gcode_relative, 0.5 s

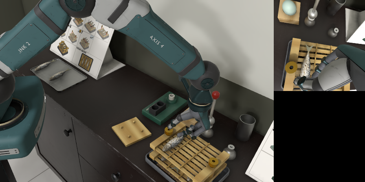R 569 -62 982, -60 1 -80, 80 -2 -60, 11, tips 45 15 121, 21 42 118, 5 40 64. Base. Camera 343 -625 1597, 12 79 -60, 99 -15 1

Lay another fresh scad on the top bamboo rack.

G91 G1 X-8.4 Y63.6 Z18.4 A0.0 B0.1 C18.7 S11.8
